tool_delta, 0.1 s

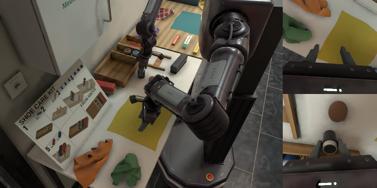R 1 977 1063, -17 98 3, -16 0 -99, 43. L 0 887 633, -34 94 0, 2 0 100, 59. Base. Camera 1781, 0 74 67, 100 0 0

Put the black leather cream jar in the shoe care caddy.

R498500494500500500496 L500500500 B500500500
